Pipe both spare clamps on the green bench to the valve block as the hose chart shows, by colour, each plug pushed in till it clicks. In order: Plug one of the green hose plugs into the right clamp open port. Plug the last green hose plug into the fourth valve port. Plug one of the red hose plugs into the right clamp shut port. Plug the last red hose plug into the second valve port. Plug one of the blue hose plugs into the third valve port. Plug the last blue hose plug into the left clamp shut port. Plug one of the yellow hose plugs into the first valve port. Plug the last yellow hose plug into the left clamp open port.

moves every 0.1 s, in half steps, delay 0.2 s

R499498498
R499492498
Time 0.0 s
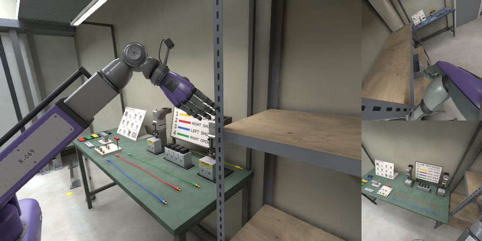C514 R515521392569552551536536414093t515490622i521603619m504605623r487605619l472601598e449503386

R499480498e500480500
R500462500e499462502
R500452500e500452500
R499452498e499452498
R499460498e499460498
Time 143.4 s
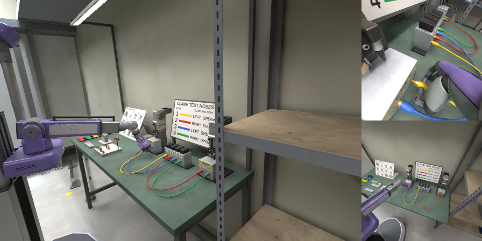C514 R431639587508590542564528428000t518536603i518560605m507532569r492529563l483531555e385583571

Rt500511493i503486492m500500501l501500502
Rt501514491i504484490
Rt501516490i504482488
R500498500t501512492i503486491m500500499l501500500
R503498503500506500500t500509494i502489493m500500499
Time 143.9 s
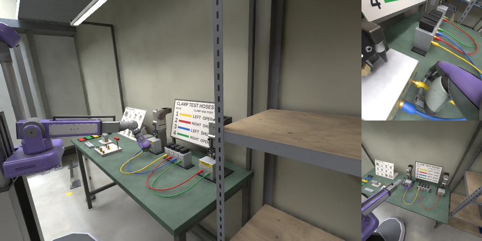C514 R431639587509590542563527427000t518536604i519560604m507532570r492529563l483531556e385583572

R506500506500512500500t501510493i503488492l500500501
R509500510500514500500t501512492i503485491m500500501
R510500512500516500500t502515490i503483489
R508498512500514500500t502517488i498483488r500500499
R508500512500514500500t504519486i502480486
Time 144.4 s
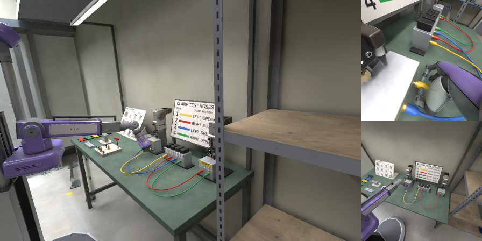C514 R432639588512590541557527423000t516536604i523560604m507532569r492529563l483531556e386583574

R510500512500516500500t506521485i504479485
R512502513498514501500
R512502513498508501500t507521484l501500501
R512502513t507520485i505479484
R510502512
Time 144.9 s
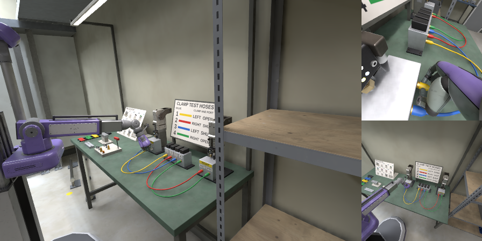C514 R433639590518591539547527416000t513536604i519559603m507532570r492529563l483531556e388583579

hold
R507502508
hold
hold
R504502505t504511493i502488493r499500500
R500500500t501500500i500499500r499500500l499500500
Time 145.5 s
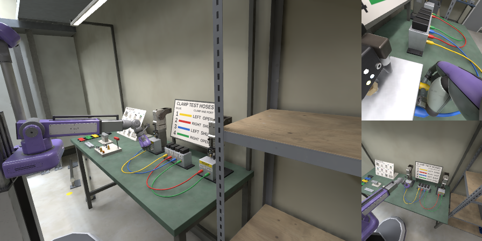C514 R434639590518591539547527416000t513537604i519559603m507532570r493529563l483531556e388583580

R500500500t500499500i499501500r500500499l500500499
R499500498r500500499l501500500
R499500498t500498500i498500500l501500500
R497498497t500498500i499501500
R497488497t500495501i499504501
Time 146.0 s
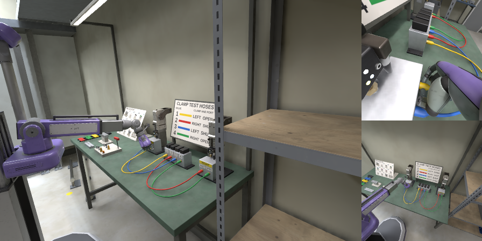C514 R434639590518591539547527416000t512535604i519561604m507532570r492528563l483531556e388583579

R496476493t500497500i499502500
R492464488t501495499i498504500m500500504r500500503l500500502
R488454481t503498499i499501500m500502509r500501506l500500509
R481438472500500494500t504496500i499505501m500502511l500500506
R481424464500500485500t503494501i499507501m500502507r499502510l500501509
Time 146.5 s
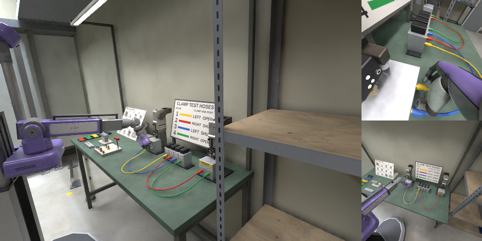C514 R433634588517591538547527416004t513530604i518565604m507532572r492528565l482531557e386578577

R486428462499500477500t502491502i499510501l500501504
R496438468499500469500t500490503i499511501m499501503r499501507
R504448472497500463500t500491502i499508501m499502506l500501502
R508452477496500461500r500501502l500501505
R508456479497498463500
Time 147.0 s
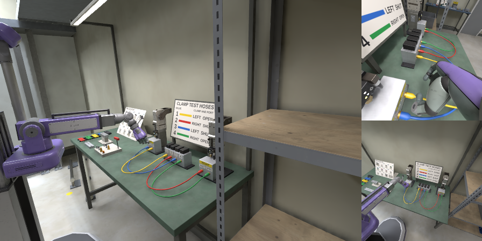C514 R430619581530588538550519416019t516521606i517575606m507534581r491530576l482531566e377570571

R506458479498498467500
R504468484498500473500
R503478489500500481500
hold
hold
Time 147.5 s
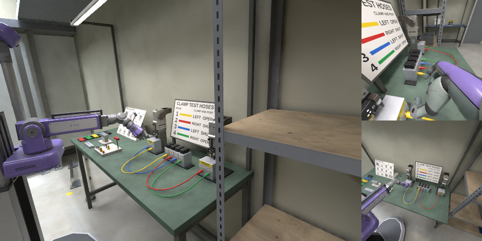C514 R433607576554576536554501416028t516516607i516580606m506536586r491531578l482532570e367570566

hold
R499498498
hold
hold
hold
